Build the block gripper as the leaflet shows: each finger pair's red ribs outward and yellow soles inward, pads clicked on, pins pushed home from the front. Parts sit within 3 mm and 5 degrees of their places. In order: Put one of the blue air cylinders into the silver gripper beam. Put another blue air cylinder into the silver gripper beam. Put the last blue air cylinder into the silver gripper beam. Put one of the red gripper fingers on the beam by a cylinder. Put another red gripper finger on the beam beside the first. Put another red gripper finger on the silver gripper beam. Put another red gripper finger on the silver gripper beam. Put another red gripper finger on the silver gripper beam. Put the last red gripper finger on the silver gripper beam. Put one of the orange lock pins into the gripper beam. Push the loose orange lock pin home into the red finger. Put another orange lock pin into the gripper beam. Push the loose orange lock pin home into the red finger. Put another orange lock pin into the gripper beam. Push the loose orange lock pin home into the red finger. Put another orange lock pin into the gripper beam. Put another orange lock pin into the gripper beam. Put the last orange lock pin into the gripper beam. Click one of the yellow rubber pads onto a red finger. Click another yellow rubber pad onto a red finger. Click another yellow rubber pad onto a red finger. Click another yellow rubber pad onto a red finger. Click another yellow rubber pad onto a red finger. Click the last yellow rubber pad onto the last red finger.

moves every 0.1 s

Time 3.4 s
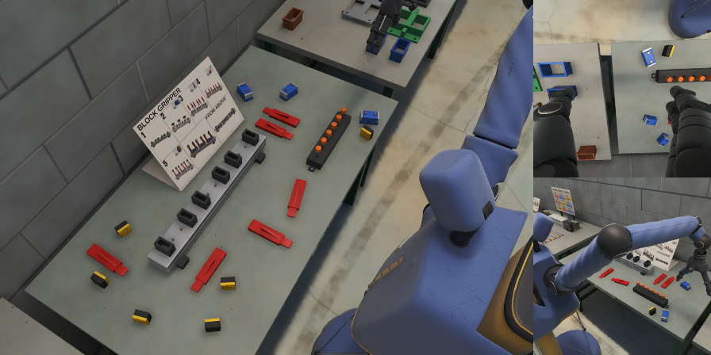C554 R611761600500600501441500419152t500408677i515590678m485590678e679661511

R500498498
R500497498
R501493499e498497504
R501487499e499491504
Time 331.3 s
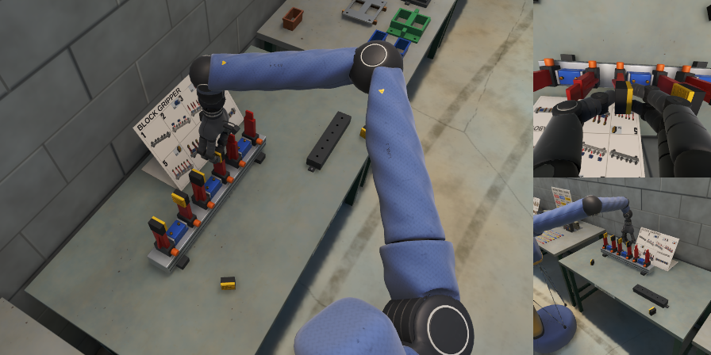C554 R460783481498600499448498414019t500480676i515522678m485522677e562668447

R501501499
R501499499
R500497498e499500500
R500495498e499498499
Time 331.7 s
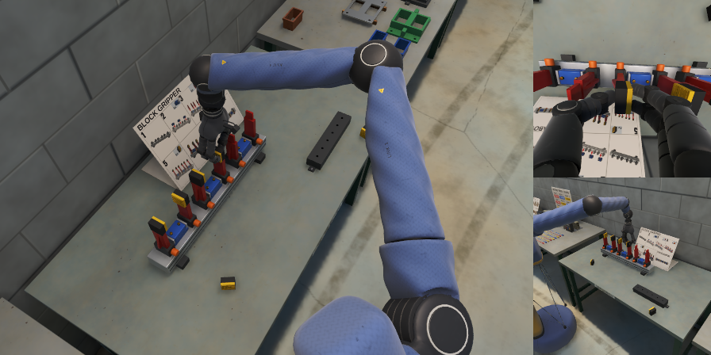C554 R460783481498600498448497414019t500480676i515522678m485522677e562668447

R500494498e499498499
R500494498
hold
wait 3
R500497498t500513495i500488496m500489496
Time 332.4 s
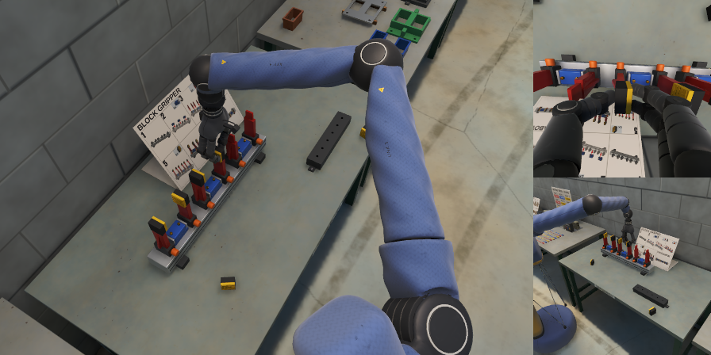C554 R460783481498600498448498414019t500480676i515521678m485522677e562667446

R500498499t500501500i500499500m500499500
Rt500499500i500501500m500501500
Rt500498500i500503500m500503500
R500498498t500497499i500503499m500504499
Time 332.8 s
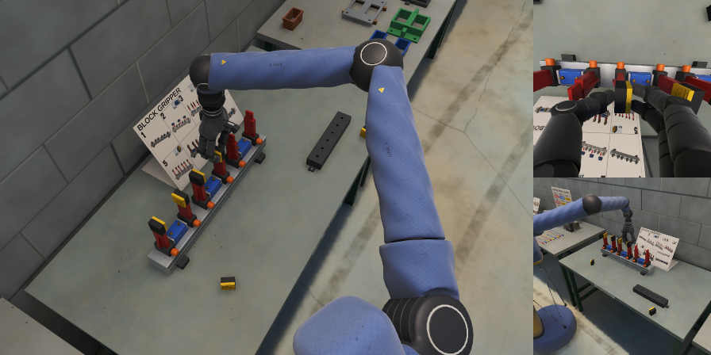C554 R460783481498600498448498414024t500477676i515524679m485524678e562667446

Rt500492500i500507500m500507500
Ri500506500
Ri500504500m500503500
Rm500501500
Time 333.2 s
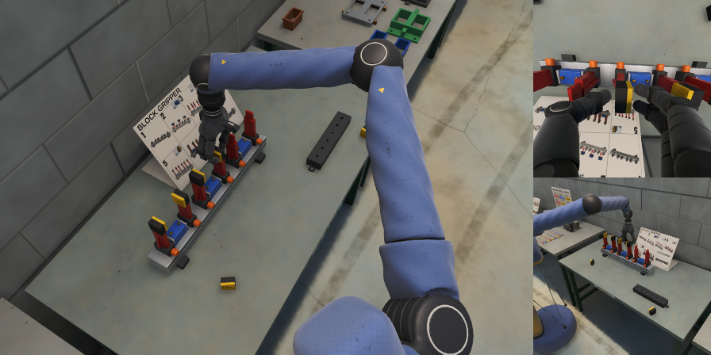C554 R460783481498600498448498414038t500470676i515530678m485530678e562667446

Rt500499500
R500497498t500495500i500504500m500504500
R500490498t500492500i500507500m500507500
R501481497
R502469488500498500500
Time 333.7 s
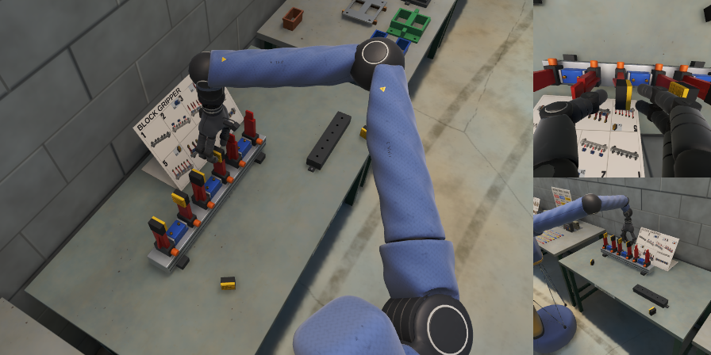C554 R460779481498600499448498414050t500463676i515535678m485536678e563665446

R503461475500495500500
R504466458501493499500e510481494
R506478445501490499500e510484495
R506488439500489499500e510489496
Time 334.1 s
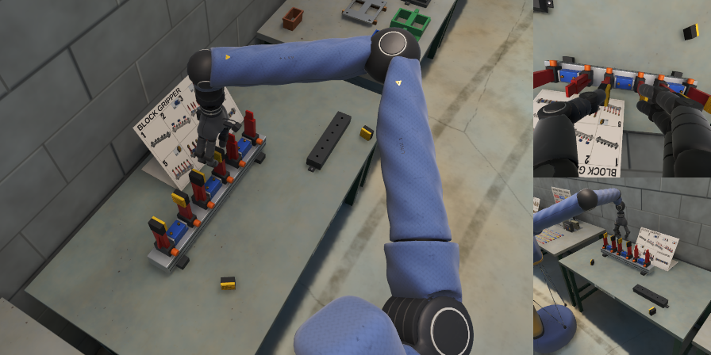C554 R462766464498600500458499409053t500461676i515537678m485537678e569657443

R506497439500489499500
R507511439500489499500
R507523439499489499500
R507534438499489499500e492512505
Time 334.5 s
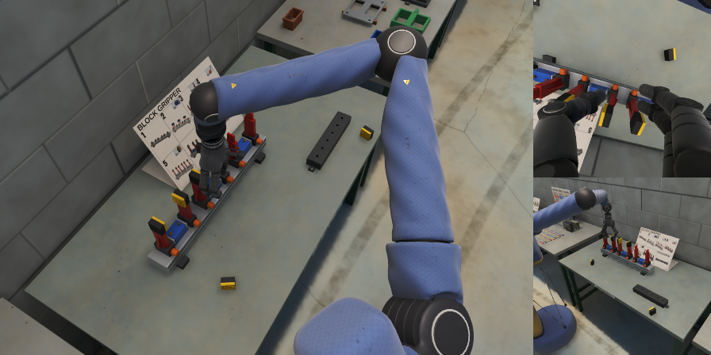C554 R465770438499600501473501404053t500461676i515537678m485537678e570657443

R507540437499489499500e486514505
R507543437500488499500e481519506
R507543438500488500500e477520505
R507542438499489500500e473520504
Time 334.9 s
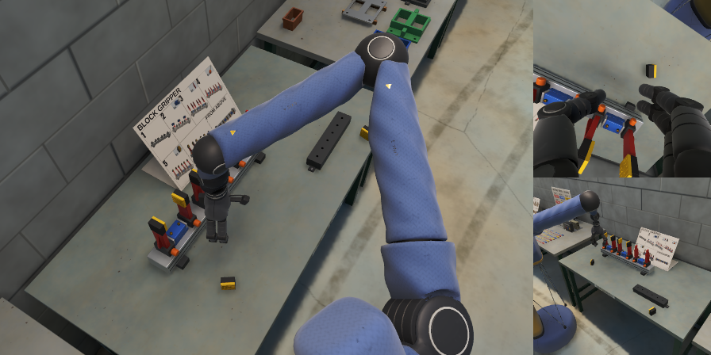C554 R467789411500600502490502400053t500461676i515537678m485537678e561662445

R507542441499490499500e466524503
R505543452499491500500e469527503
R504542466499494500500e474529503
R503541481499497500500e483530505
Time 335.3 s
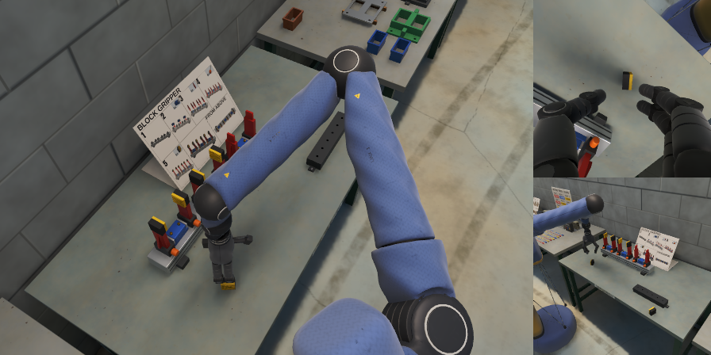C554 R469808391501600502503502400053t500461676i515537678m485537678e545672445

R501539493e490529505
R500530498
R500519499
R500508499
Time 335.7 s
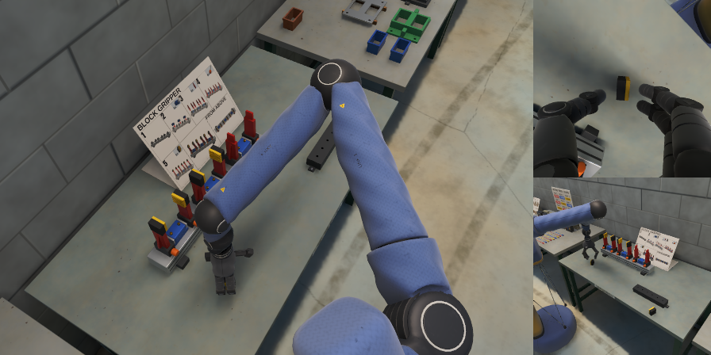C554 R469822390501600501504501400053t500461676i515537678m485537678e541682447

hold
hold
hold
hold
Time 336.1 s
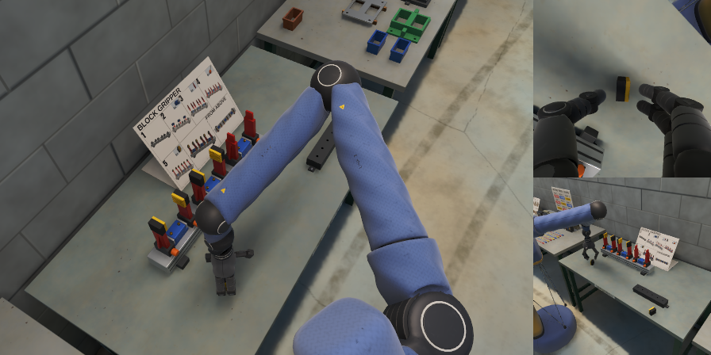C554 R469823390500600501504501400053t500461676i515537678m485537678e541683447

R500505498t500505500i500495500m500496500
R500512498
R500518498t500505500i500495500m500496500
R500520498500500501500t500505500i500495500m500496500
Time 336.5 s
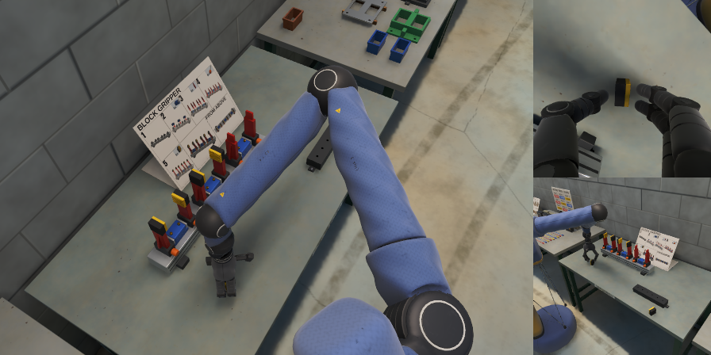C554 R469829389500600501504501400044t500466676i515532678m485533678e540687447

R500516499t500505500i500495500m500496500
R500510499t500505500i500495500m500496500
Rt500505500i500495500m500496500
R500500498t500505500i500495500m500496500
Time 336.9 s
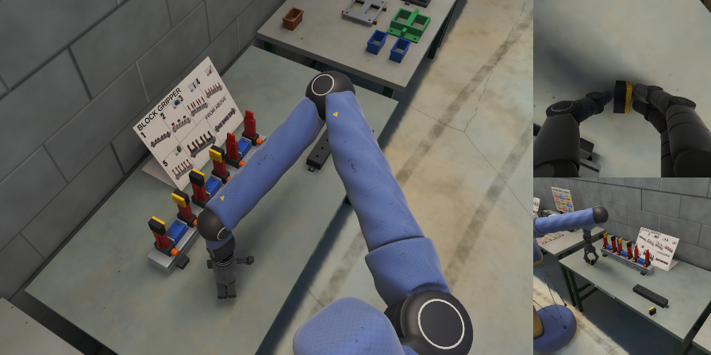C554 R469833389500600501504501400032t500473676i515526678m485528678e539691448

Rt500504500i500495500m500496500
Rt500504500i500495500m500496500
Rt500504500i500495500m500496500
Rt500501500i500499500m500496500
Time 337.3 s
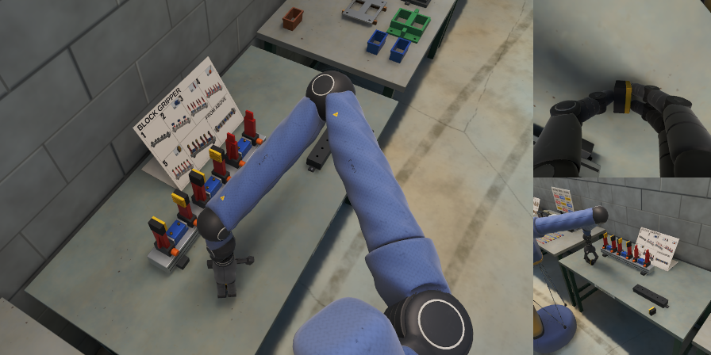C554 R469833389500600501504501400024t500477677i515522679m485524678e539691448

Rt500499500m500496501
Rm500496501
R500498499t500507498i500494498m500497499
R500492499t500519493i500486495m500490495e503494500
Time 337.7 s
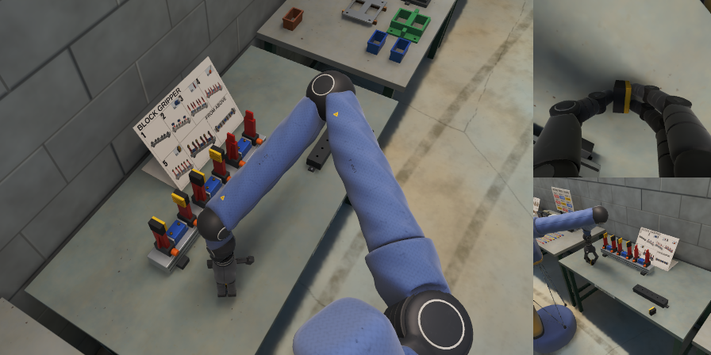C554 R469833389500600501504501400022t500477676i515521678m485522678e539691448

R500484498t500528488i500478492m500482492e505488500
R500472498t500528487i500477491m500480492e508481499
R500462501500498500500i500477491m500480492e514475499
R500457510500492500500e521471499
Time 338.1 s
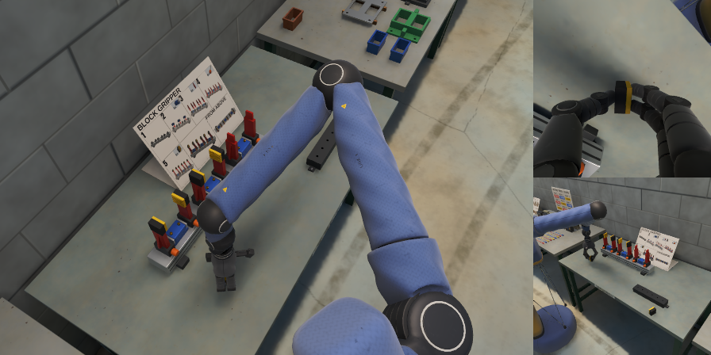C554 R469820390499600501507501400019t500480676i515521678m485521677e542682447

R500456522500485499500e528470500
R500457535500476499500e533472499
R500457546500469500500e539472498
R500457549500467500500
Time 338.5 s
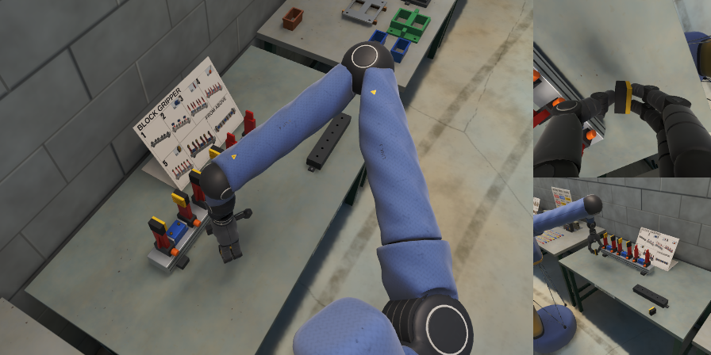C554 R470801408499600501545501411019t500480676i515521678m485521677e557669446

R499457550501466500500
R499459549501466500500
R499459548501467499500e521477493
R499459547501467499500e517477492
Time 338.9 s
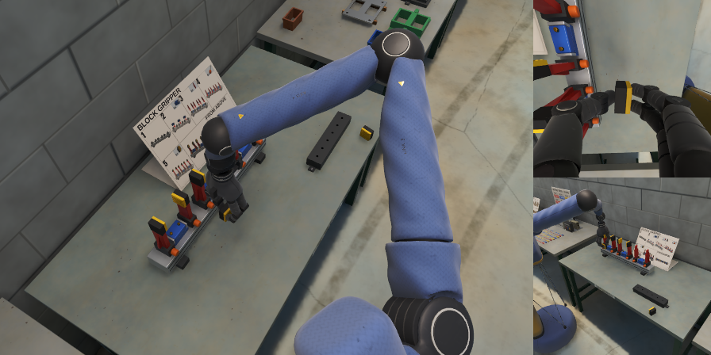C554 R470783430499600500583501445019t500480676i515521678m485521677e570658444

R499459547501467500500e515479492
R500460548501467500500e512481492
R500460547501467500500e506481491
R500463547501467500500e501482491
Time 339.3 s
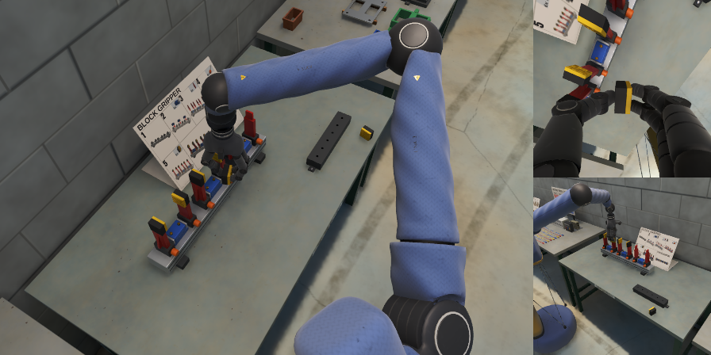C554 R470766452498600500600502492019t500480676i515521678m485521677e576649440

R499470548502466500500e496485493
R500480549502466500500e491490495
R500489550501465500500e486494497
R500497549501465500500e482498499
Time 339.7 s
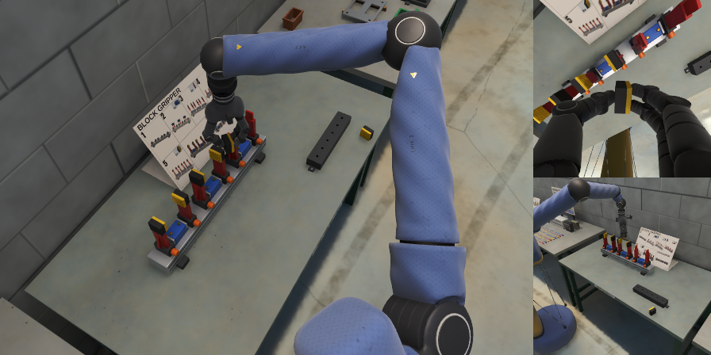C554 R471758474498600499590502544019t500480675i515521678m485521677e573643437

R500504551501465500500e478501500
R500510550501465500500e475507502
R500519544502469500500e480523510
R500526535502475501500e486537517
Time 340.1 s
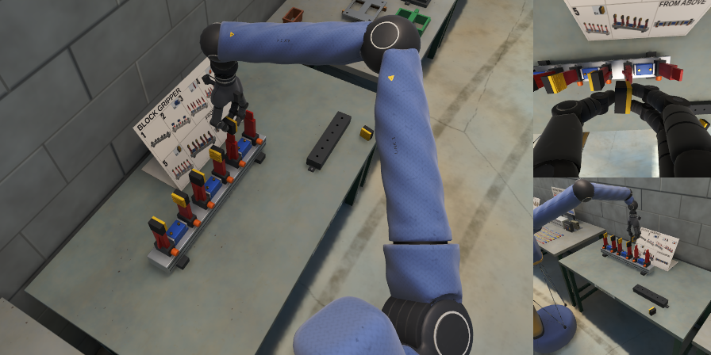C554 R471765495499600499559502581019t500480675i515521678m485521677e564647438

R501524520501485501500e493530513
R501516507501494500500e495518507
R500506499
Rt500525489i500476491m500479492
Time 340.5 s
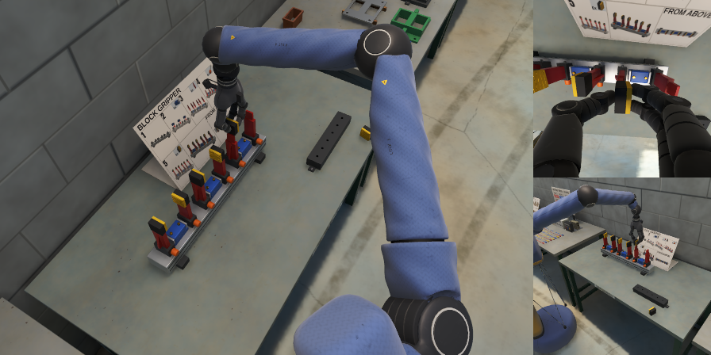C554 R471771500499600499551501586019t500480675i515521678m485521677e562654442

hold
R500499498501500500500
hold
hold
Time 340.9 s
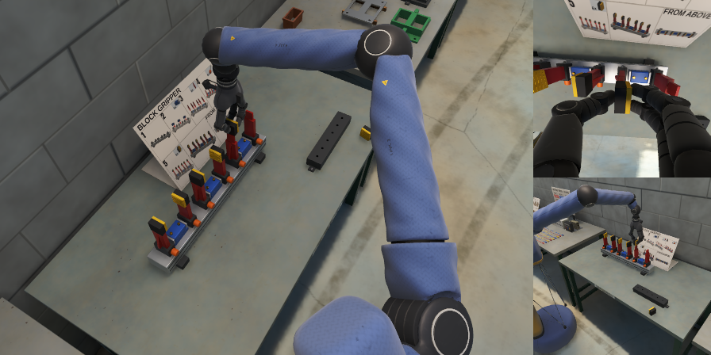C554 R471771499499600500551501586019t500480676i515520678m485521677e562654442

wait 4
R500498498
hold
hold
R500499498
R500501498501501500500
R500503498503501500500
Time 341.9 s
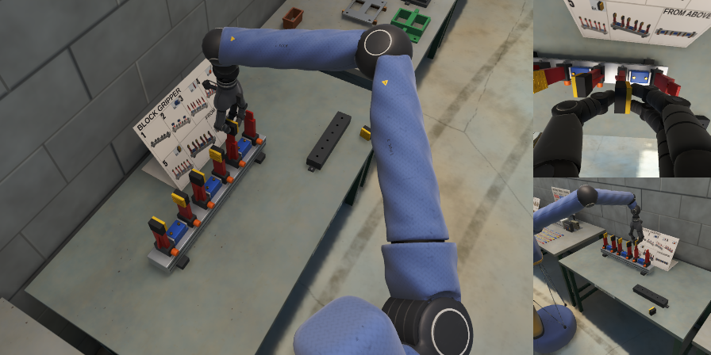C554 R471772499499600500551500586019t500480676i515520678m485521677e563655442

R500503498503501501500e504511505
R500503499502501501500e504516507
R501504499501501500500e501515506
R500504498
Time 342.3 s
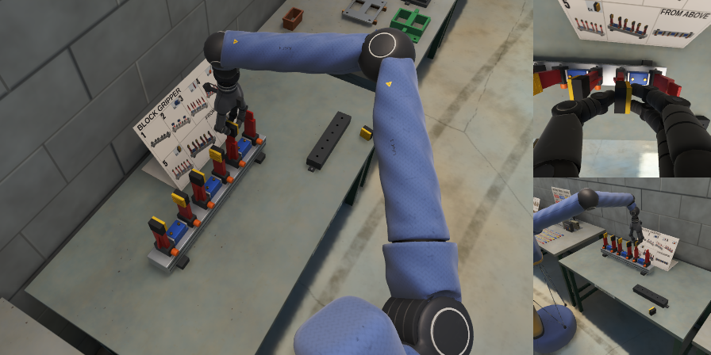C554 R471774499498600503552498585019t500480676i515520678m485521677e565658444

R500504498
hold
hold
hold
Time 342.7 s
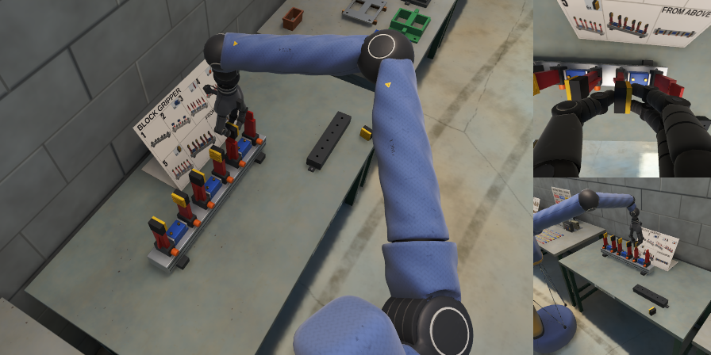C554 R471776499498600504552498585019t500479676i515521678m485521677e565659444

R500502498
R500508498
R500513498
R500516499
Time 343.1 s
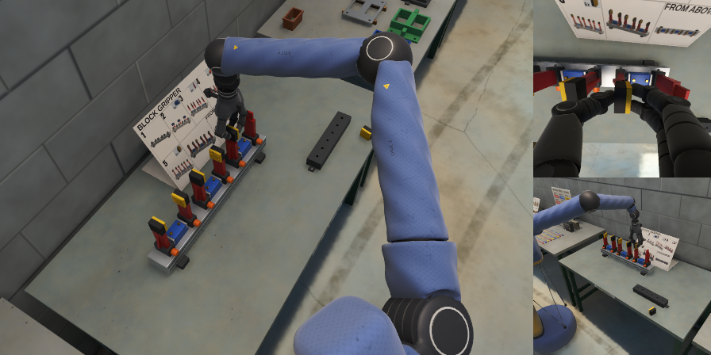C554 R471781499499600504552498585019t500479676i515521678m485521677e565661445

R500514499
R500509498
hold
hold
